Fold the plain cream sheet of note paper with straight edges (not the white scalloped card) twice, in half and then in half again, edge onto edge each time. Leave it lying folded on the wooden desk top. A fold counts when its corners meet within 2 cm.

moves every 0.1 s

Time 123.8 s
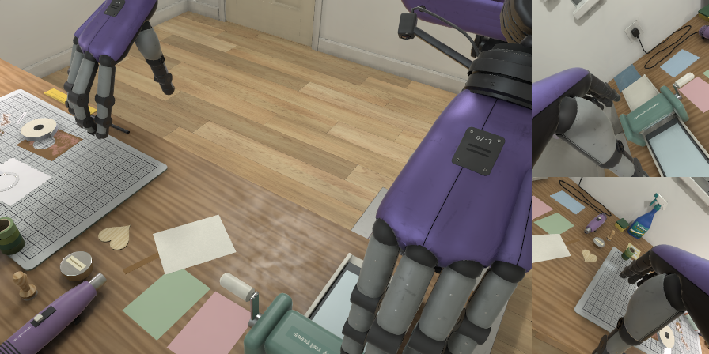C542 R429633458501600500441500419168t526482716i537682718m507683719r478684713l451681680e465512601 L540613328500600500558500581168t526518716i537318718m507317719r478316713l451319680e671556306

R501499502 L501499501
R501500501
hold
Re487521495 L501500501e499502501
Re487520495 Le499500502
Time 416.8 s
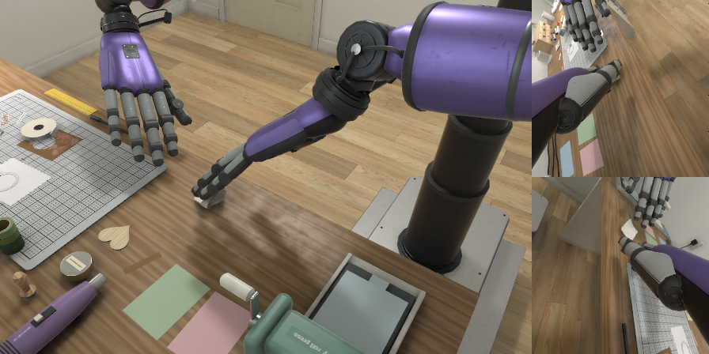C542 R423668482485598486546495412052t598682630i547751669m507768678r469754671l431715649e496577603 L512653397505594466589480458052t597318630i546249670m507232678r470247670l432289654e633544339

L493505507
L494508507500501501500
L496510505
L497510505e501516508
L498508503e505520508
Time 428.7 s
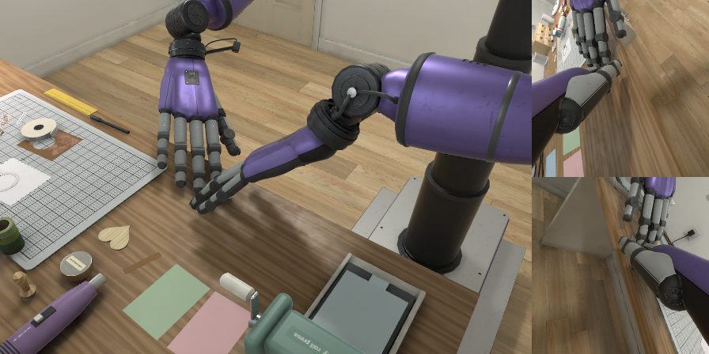C542 R456681474484598486525490404052t598682630i547751669m508769678r469754671l431715649e523586612 L509669402501595467589484458052t597318630i548249669m508232678r470247670l432289654e640571352

Ri501499502 L501493500
L501492499
L502493497499501498500i499500500m499499499
Ri501499501 L504495495499502499500i498500499
Ri500497503m501498502 L506498493500503499500
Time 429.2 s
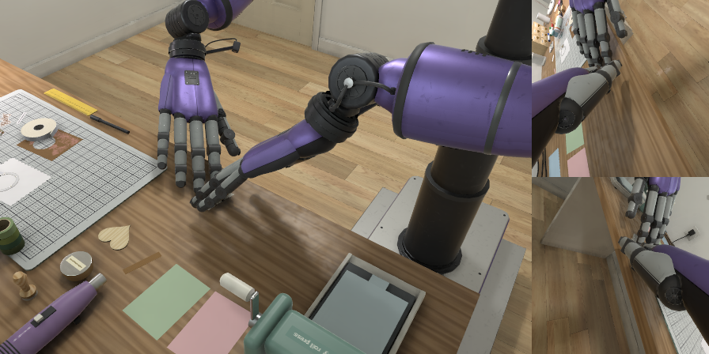C542 R456681474484598486525491404053t598682630i547752669m508769677r469754671l431715649e523586612 L510666401503594465588481457051t597318630i548250670m508232679r470247670l432289654e639569350

L506499492500503499500
Ri500497502 L505500493500503499500i499499500
Ri501497503m501498503 L505501495500502500500
L504504497
L503506499
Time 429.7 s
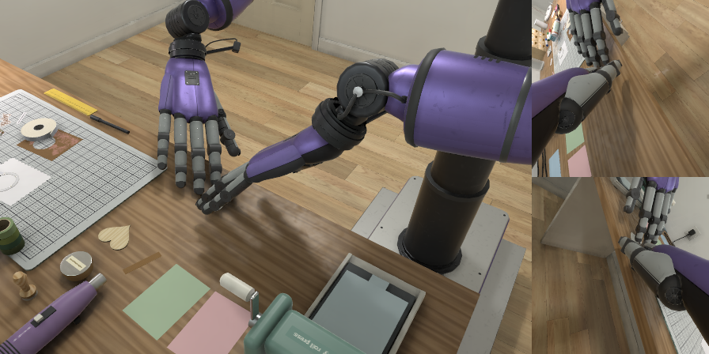C542 R456681474483598487524491403052t598682630i547752668m508769678r469754671l431715649e523586612 L512667397501594466586481452052t597318630i547249669m508232679r470247670l432289654e642568347

L503506501
Ri500497504 L503506501
L503507501
L503508500i501501500
Rm501497503 L503508500
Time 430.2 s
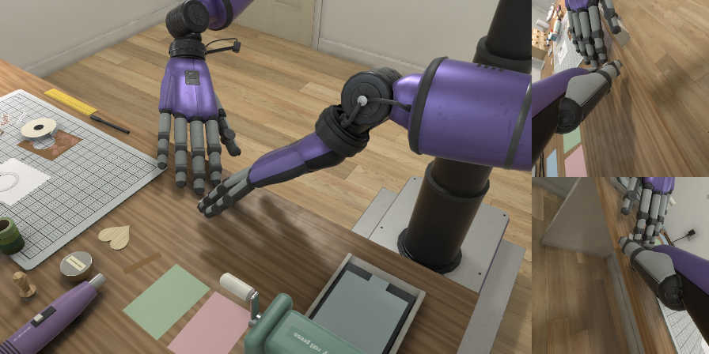C542 R456681474483598486524491403052t598682630i547751669m508769678r469754671l431715649e523586612 L513669397500594467586483452053t597318630i546248668m507231677r470247670l432289654e644570347

Ri501496504 L503508500
Rm501497503 L503507500i502502502m501501502
Lm501502503
Li502503503
Li502503504m501503504
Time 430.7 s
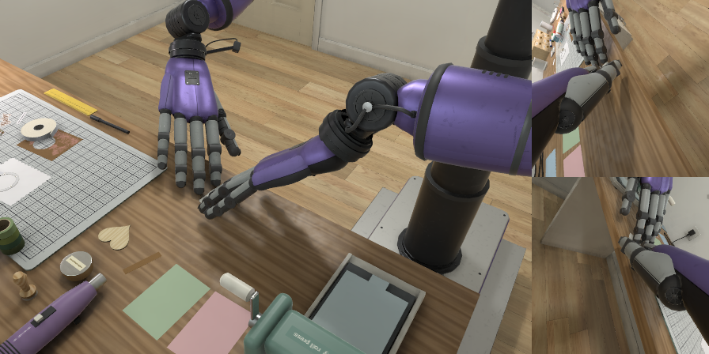C542 R456681473483598486524491403052t598682630i547751669m508768678r469754671l431715649e523586612 L513670397498595468587486452053t597318630i546248668m507230677r470247670l432289654e646571347

Lm501503504
Li503503504m501504504
Rm501497504
Lm502504504
Li503503504
L502502500
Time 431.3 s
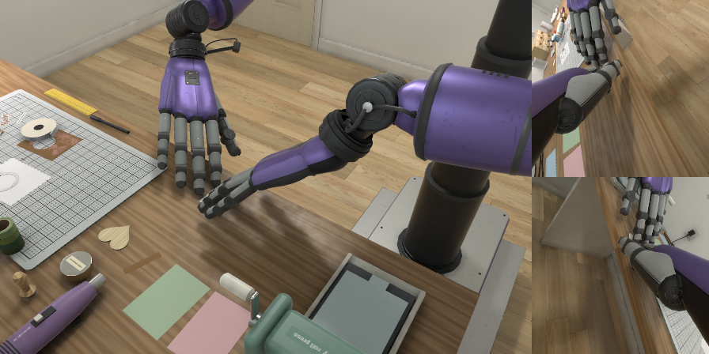C542 R456681473483598486524491403052t598682630i547751669m508768679r469754671l431715649e523586612 L513670397498595468587486452052t597318630i546248669m507231678r470247670l432289654e646571347

Ri501497504 L502500500
L501498501i502503503
L500496501i502503503
L499495501
L499494501
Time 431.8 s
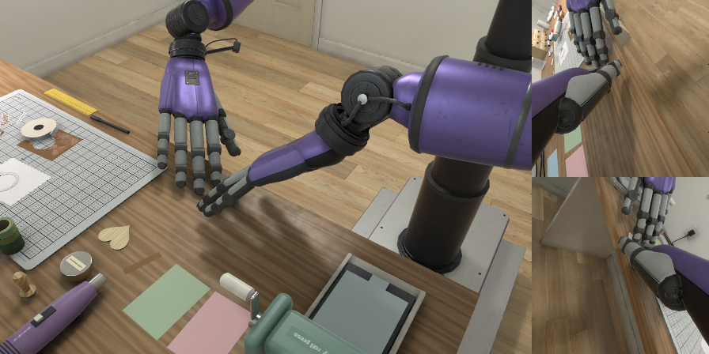C542 R456681474483598486525491404052t598682630i547751669m508768679r469754671l431715649e523586612 L513668397500594467586483453050t597318630i549251672m509234680r470247670l432289654e644570347

L499492502i500501500m499500501
L499491503i499500499m499500500
L499490503i498498498m499498498
Rm501497503 L500490503i498497498e492491499
L499489503m499498498
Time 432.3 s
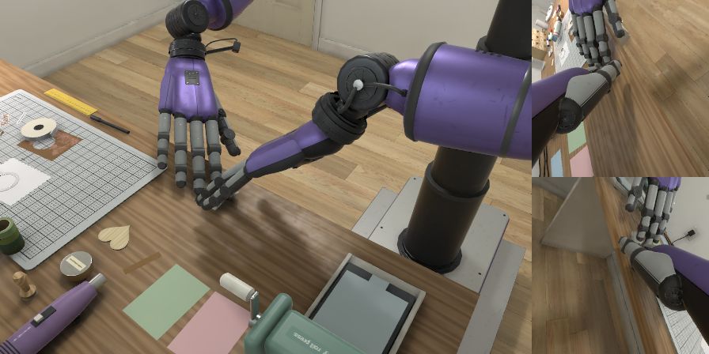C542 R456681473484598486525491404052t598682630i547751670m508768678r469754671l431715649e523586612 L512663398502594465586481453052t597318630i547249670m508232679r470247670l432289654e642567347

L499488502
L500489501
Rm501498503 L501489500
L502489498
L503489498
